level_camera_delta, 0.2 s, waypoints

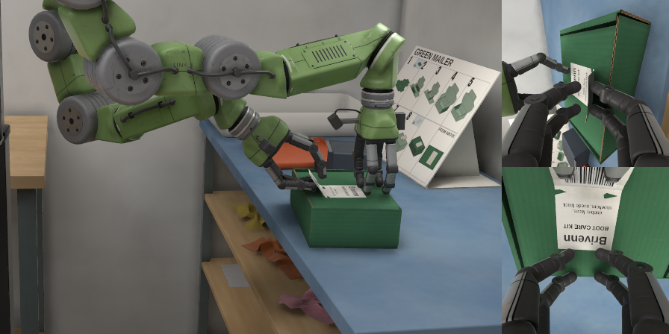R 252 440 1500, 5 100 2, -16 -1 99, 26, tips 19 -21 147, 18 21 147, -18 20 146, -18 -21 146. L 137 428 1488, 81 58 7, -58 81 -5, 12, tips 19 14 147, 18 -14 147, -18 -14 147, -18 14 146. Base. Camera 531, 1 27 96, 100 -5 0

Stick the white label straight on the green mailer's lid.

R497515499499501500526t501496502i500521504m500500500r500500500 L501501500500500500491t500495500i500505500m500505500r500496500 B500500500
